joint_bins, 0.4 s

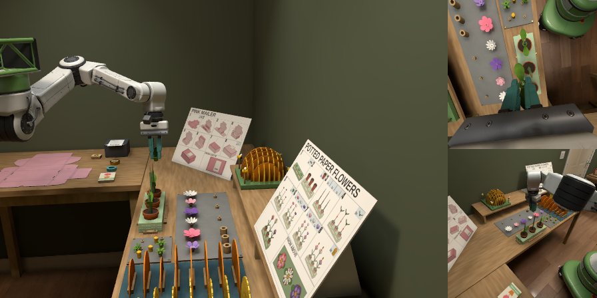R joints -11 110 92 122 66 71 48, 631 -324 1010, -16 -7 -98, -42 91 0, 15. Torso joints 375. Base. Camera -579 -1016 1445, 90 32 -29, 33 -94 -1

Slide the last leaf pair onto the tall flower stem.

119 124 126 144 134 127 121 36 127 128 128 128
